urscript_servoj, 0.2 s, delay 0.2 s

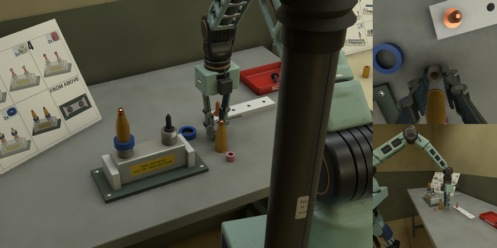R joints -6 48 -2 89 3 43 -11, 579 41 31, -1 0 -100, 22 -98 0, 23. Torso joints 405. Base. Camera -476 335 775, 82 -17 -55, -21 -98 -2
servoj([-0.1020, 0.8368, -0.0417, 1.5596, 0.0506, 0.7529, -0.1834])
rq_move(213)
set_torso([0.405])
set_base([0.000, 0.000, 0.0000])

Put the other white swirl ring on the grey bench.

servoj([-0.1011, 0.8523, -0.0407, 1.5588, 0.0509, 0.7381, -0.1839])
rq_move(181)
set_base([0.000, 0.000, 0.0001])
